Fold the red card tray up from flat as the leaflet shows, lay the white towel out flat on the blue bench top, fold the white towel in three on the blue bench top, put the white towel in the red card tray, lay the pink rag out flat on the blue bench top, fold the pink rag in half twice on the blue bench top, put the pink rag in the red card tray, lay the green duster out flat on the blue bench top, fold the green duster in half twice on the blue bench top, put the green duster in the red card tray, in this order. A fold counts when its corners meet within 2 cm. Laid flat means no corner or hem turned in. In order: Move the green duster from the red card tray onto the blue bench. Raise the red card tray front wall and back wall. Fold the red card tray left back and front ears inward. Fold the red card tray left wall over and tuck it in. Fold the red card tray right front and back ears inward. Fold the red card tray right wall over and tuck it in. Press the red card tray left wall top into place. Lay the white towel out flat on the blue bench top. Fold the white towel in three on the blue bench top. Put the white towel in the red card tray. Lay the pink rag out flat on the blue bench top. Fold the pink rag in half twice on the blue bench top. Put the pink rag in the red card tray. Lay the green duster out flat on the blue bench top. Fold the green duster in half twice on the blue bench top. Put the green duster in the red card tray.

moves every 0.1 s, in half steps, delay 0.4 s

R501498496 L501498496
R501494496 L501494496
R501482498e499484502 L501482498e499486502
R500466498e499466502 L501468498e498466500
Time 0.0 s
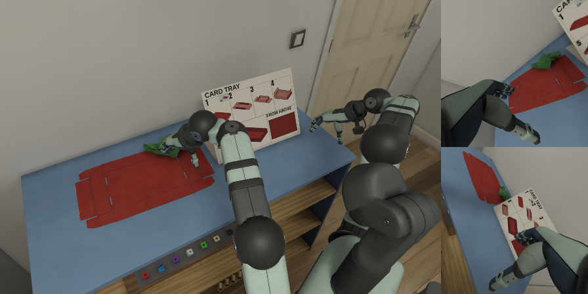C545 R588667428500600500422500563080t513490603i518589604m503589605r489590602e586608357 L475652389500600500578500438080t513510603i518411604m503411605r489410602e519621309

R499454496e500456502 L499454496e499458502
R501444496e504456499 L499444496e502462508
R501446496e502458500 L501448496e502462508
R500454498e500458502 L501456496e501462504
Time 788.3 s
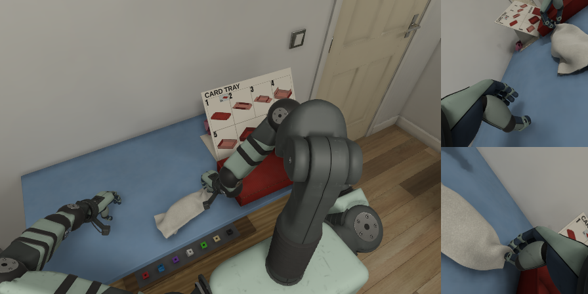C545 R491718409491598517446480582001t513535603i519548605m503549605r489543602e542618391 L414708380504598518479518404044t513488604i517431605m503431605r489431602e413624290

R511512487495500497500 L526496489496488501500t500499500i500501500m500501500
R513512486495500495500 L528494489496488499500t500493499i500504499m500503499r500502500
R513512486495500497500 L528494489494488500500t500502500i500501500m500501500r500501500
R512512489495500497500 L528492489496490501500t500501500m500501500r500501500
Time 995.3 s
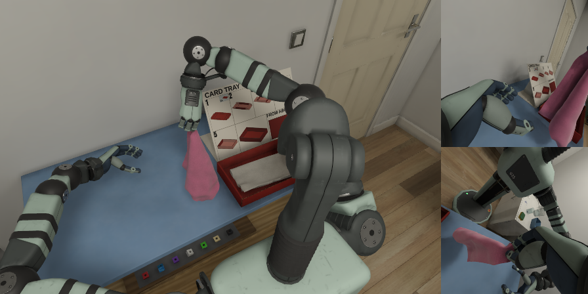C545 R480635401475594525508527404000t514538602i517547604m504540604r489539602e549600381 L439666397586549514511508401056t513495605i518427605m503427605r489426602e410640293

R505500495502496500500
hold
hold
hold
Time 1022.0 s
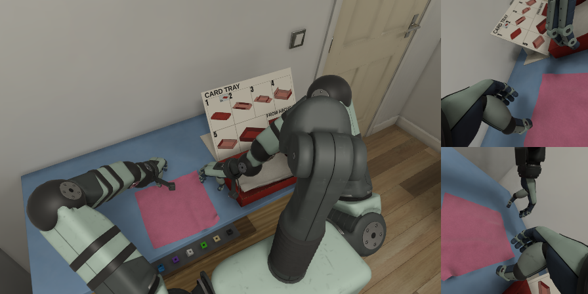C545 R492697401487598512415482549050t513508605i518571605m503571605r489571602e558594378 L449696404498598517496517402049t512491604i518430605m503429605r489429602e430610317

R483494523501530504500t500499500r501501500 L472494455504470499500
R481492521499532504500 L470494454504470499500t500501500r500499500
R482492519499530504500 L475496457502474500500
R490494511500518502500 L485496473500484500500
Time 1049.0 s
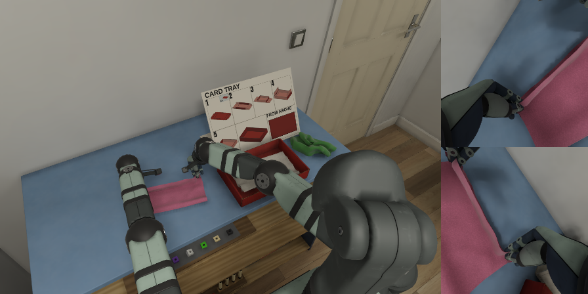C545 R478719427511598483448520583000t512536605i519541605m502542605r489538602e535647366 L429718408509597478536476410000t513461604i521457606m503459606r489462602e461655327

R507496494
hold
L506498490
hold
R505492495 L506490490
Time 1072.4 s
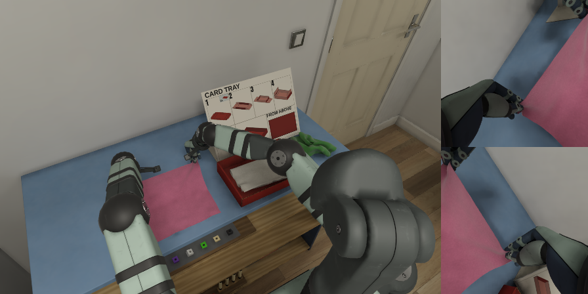C545 R477700427505600494439508579000t512538604i520543606m502542605r489538602e547626371 L431701402503600493537493407000t513461604i520457606m503460606r489462602e458617318

R522496455511500510500 L522494457512500505500
R523498459511500510500 L519494462512500505500
R522500464510500508500 L518498465511500503500
R518504467508500506500m502494497 L518504467511500503500
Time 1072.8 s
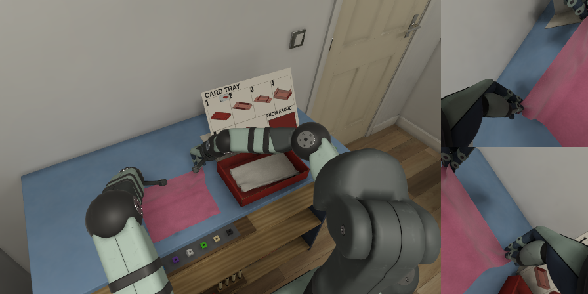C545 R482698418498600503439497579000t512538604i520543606m502541605r489538602e558618372 L436700392499600503537504407000t512461604i520457606m503460606r489462602e458607312

R515506471508500506500 L517506469509500504500
R515506476508498506500 L515506471509500504500
R511504485505500505500 L510502483
R506500492502500501500 L504500493
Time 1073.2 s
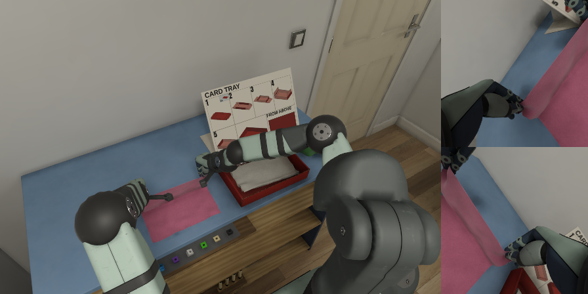C545 R487698410492599511439486578000t512538604i520543606m502541605r489538602e563615373 L440699385495599512537513408000t512461604i520457606m503460605r489462602e457603307

R501500498
hold
hold
hold
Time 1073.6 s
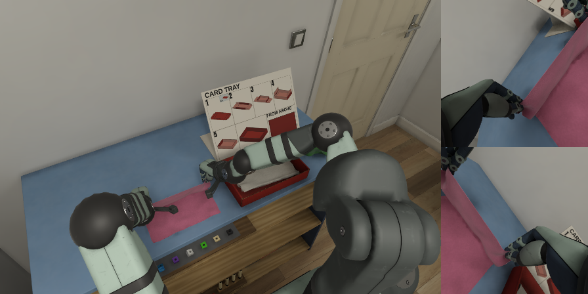C545 R489700406488598515440480577000t513538604i520542606m504542605r489538602e565614373 L442700381493598518537519409000t512461604i520457606m503460605r489462602e457601306

L501500498
R500498500 L500500500
L500500500
hold
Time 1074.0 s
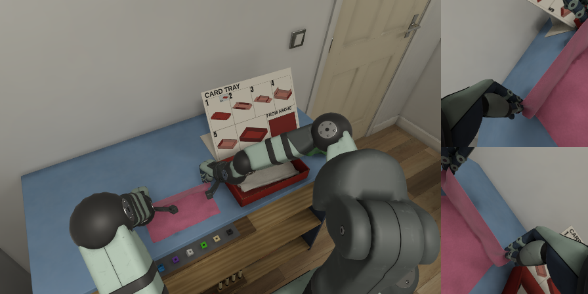C545 R489700406488598515439481577000t513538604i520542606m504542605r489538602e565614373 L442701381493598517537519409000t512461604i520457606m503460605r489462602e457602306

hold
hold
hold
hold
hold
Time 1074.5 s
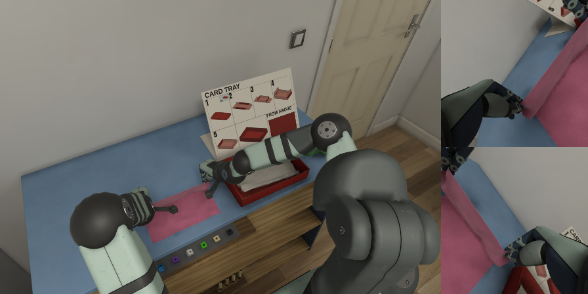C545 R488700407488598515439481577000t513538604i520542606m504542605r489538602e565614373 L442701381493598517537518409000t512461604i520457606m503460605r489462602e457602306

R508508490502500501500 L504508491505500503500
R514518480505502505500 L508516483507500502500
R515520478505502505500 L512518481507498502500
R513518478507502504500 L514518480507498504500
R513518478507502504500e498518507 L512518481507498504500
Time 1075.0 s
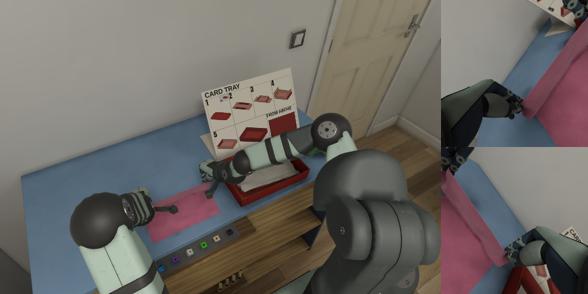C545 R489700406487598516439480577000t513538604i520542606m504542605r489538602e565614373 L442702380493598519537520409000t512461604i520457606m503460605r489462602e457602307

R513522478505500505500 L510520481507498502500
R512522481505500505500 L510520483507500502500
R512522481 L511520485
R510522481503500503500 L511522485504500501500
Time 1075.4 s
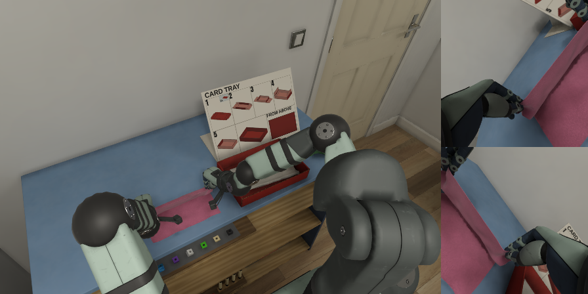C545 R492705401484597521442474577000t513538604i520542606m504542605r489538602e564617374 L445706377490597524537526411000t512461604i520457606m503460605r489462602e457604308

R510522481505500503500 L511522485504500501500
R510522483505500503500 L509522485504500501500
R511522485 L505522486505500503500
R510522489502500501500 L503522489
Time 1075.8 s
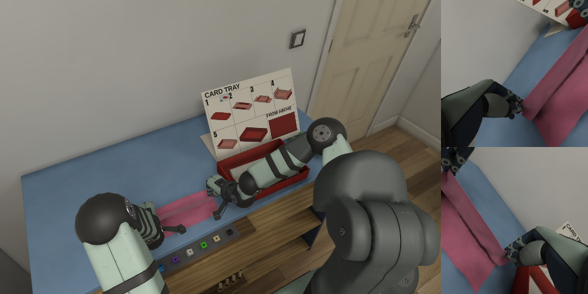C545 R494710398482595524442470576000t513538604i520542606m504542605r489538602e564620375 L447711374489595528537530412000t512461604i520457606m503460605r489462602e456607310

R508524492 L506522490
R508526492 L506522490
R507522494 L506520490
R504522493 L506520490
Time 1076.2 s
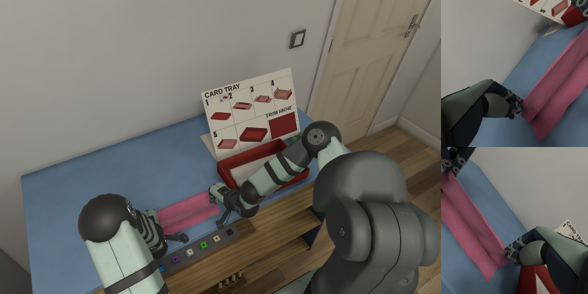C545 R495715395480594526443467575000t513538604i520542606m504542605r489538602e562623376 L448716371487594530536533413000t512461604i520457606m503460605r489462602e455612313

R504520493 L504520493
L501512496
hold
R502498500
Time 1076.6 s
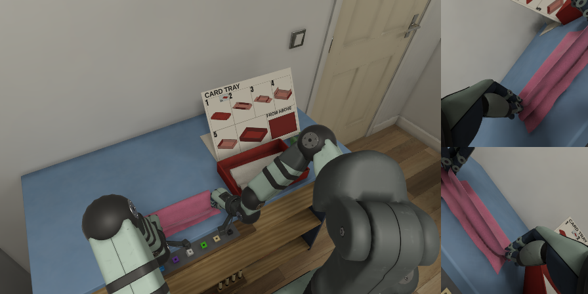C545 R496721394480594526443467575000t513538604i520542606m504542605r489538602e560627377 L449721370487594530536533413000t512461604i520457606m503460605r489462602e455615315

hold
R500496502 L500496500
R493480512498500499500 L492480510498500499500e493488489
R487462524 L487464522
R485454529497500497500 L484456527496500499500
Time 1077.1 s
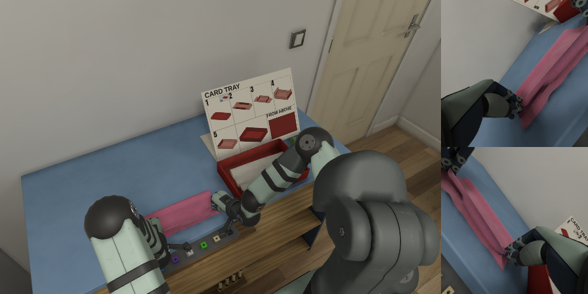C545 R497722393480594526443467575000t513538604i520542606m504542605r489538602e559628377 L449722369487595530536533413000t512461604i520457606m503460605r489462602e454617316

R483456531495500497500 L484458527495500497500
R480458534492500494500 L482460533491500496500
R477462539490500492500 L479464538486500495500
R477468541487500491500 L477468539486500495500
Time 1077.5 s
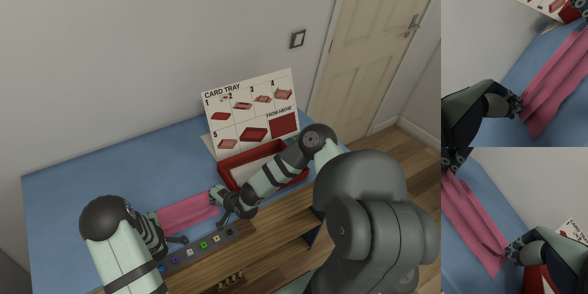C545 R494716398482595525442469576000t513538604i520542606m504542605r489538602e561623376 L447717373488595528537530412000t512461604i520457606m503460605r489462602e454612313

R481472538487500491500 L478474536486500493500
R482478535487500491500 L480480534486500493500
R484484533489500490500 L481486532486500495500
R485490529490500492500 L484490527489500497500
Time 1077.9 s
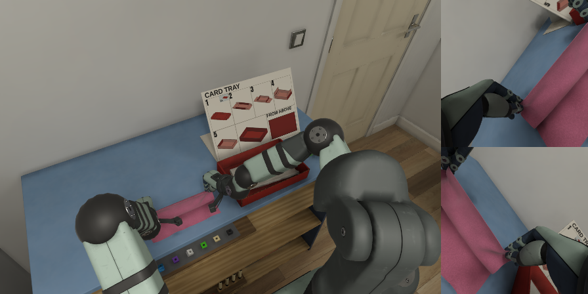C545 R489708406487598517441478578000t513538604i520542606m504542605r489538602e562619374 L442709381492598520538522410000t512461604i520457606m503460605r489462602e456608311

R488494519490500492500 L487494522489500497500
R494498510 L492498510
R502502500 L500500498
R509506487505500503500e508508506 L506502484505500503500
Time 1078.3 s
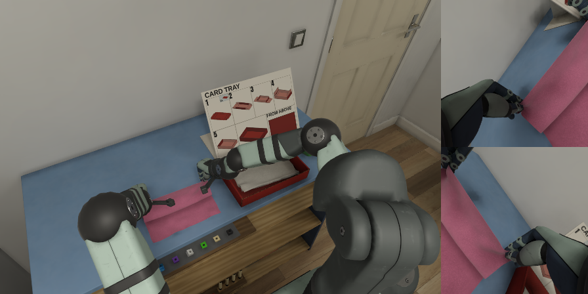C545 R485705414493599509440489579000t513538604i520543606m504542605r489538602e559619373 L438706389496599510539511408000t512461604i520457606m503460605r489462602e456609312

R515508476510500506500 L514504474511500503500
R517510469510500508500 L517508469514500505500
R517512469511500510500 L519510468512500505500
R515516471510500508500 L519514470512500505500
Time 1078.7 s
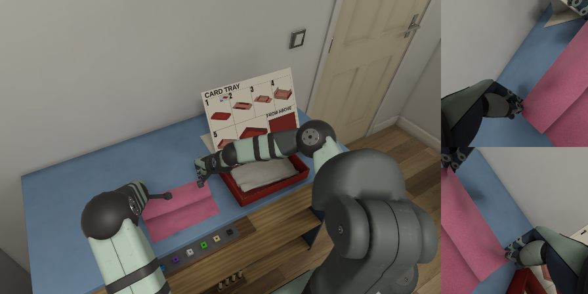C545 R485706414494600507440491580000t513538604i520543606m504542605r489538602e559620374 L438706389497600508538509408000t512461604i520457606m503460605r489462602e457609312

R514518474508500506500 L518516475509500504500
R513518476508500506500 L516518475509500504500
R513518476508500506500 L516518475509500504500
R515520476507500504500 L514520474507500502500
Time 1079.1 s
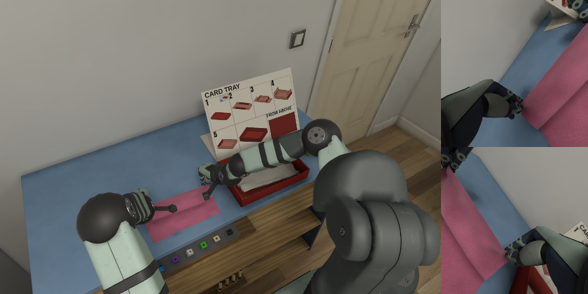C545 R488708408488598515441481578000t513538604i520542606m504542605r489538602e561620374 L441708383493598517538519409000t512461604i520457606m503460605r489462602e456608311

R515520478507500504500 L515522476507500502500
R513522478507500504500 L513522476507500504500
R514522480505500505500 L511520479507500504500
R512520483505500505500 L510522481507500502500
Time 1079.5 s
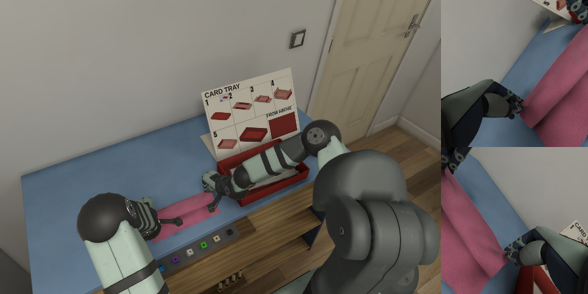C545 R491713404484597521442474577000t513538604i520542606m504542605r489538602e561622375 L444713378491597523537525411000t512461604i520457606m503460605r489462602e455610312

R509518485505500505500 L508522483507500502500
R507518488 L505518488
R507518488 L506516490
R506516490 L506514490
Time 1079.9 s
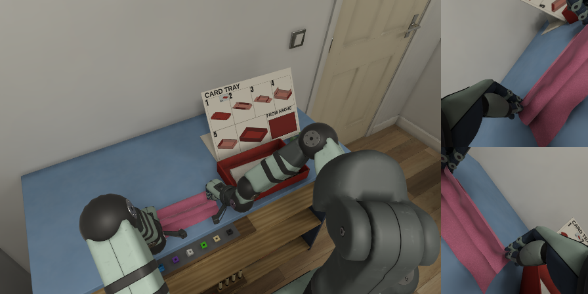C545 R493718400481595525443469576000t513538604i520542606m504542605r489538602e560625376 L447718374488595528537531412000t512461604i520457606m503460605r489462602e455613314

R504514491e499516504 L506512490
R502508493 L504508493
hold
hold
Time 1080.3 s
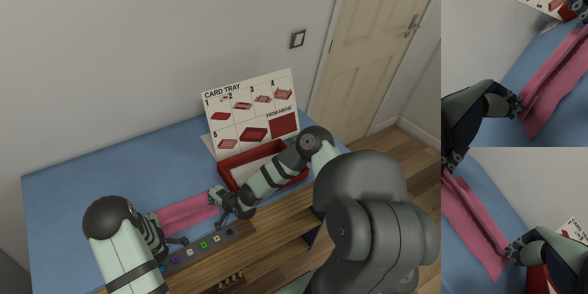C545 R494722398480594526443467576000t513538604i520542606m504542605r489538602e559628377 L448722372487595530537533413000t512461604i520457606m503460605r489462602e454617316

hold
R494476510497500497500 L493478512498500499500
R485454522495500495500 L485458524493502498500
R482446527493500496500 L485450529491502496500
R483450529492500494500 L483454529491502496500
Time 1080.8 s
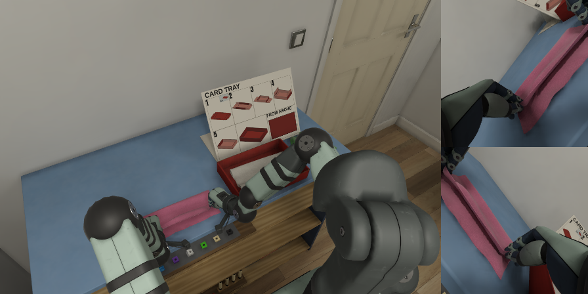C545 R494723397480594526443467575000t513538604i520542606m504542605r489538602e559629377 L448723371487595530537533413000t512461604i520457606m503460605r489462602e454618316

R483458531490500492500 L481456532488502495500
R481462532487500491500 L480458536486500493500
R482462533487500491500 L483462537486500493500
R482462535487500491500 L482464535484500496500
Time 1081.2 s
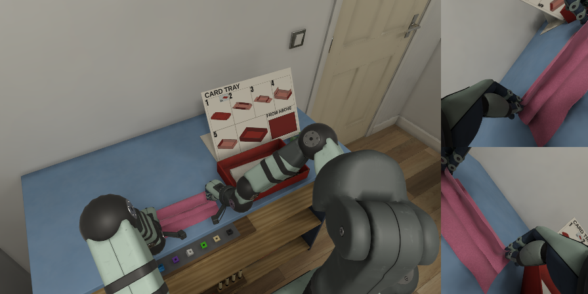C545 R491714402483596522442472577000t513538604i520542606m504542605r489538602e561622375 L445715376490596525536527411000t512461604i520457606m503460605r489462602e455610312

R481464538487500491500 L482466535484500496500
R481468540487500489500 L478468536486500493500
R480476542487500489500 L477478541484500494500
R476484545487500489500 L474486546484500494500
